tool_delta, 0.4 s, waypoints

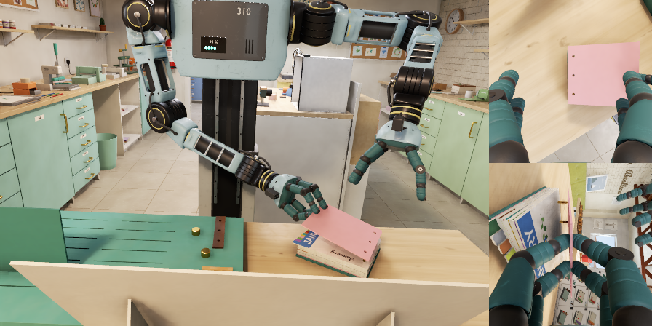R 189 361 711, 72 17 -67, 14 -99 -10, 0, tips 18 -5 129, 19 6 130, -19 7 130, -19 -5 130. L 306 261 636, -23 91 -36, -84 0 54, 112, tips 18 66 131, 19 -66 131, -19 -66 131, -19 66 131. Base. Camera 441, 1 33 94, 100 -4 0

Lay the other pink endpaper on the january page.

R500495500t500517490i500469478m500468477r500532477 L500500500t500500500i500500500m500500500r500500500 B500500500
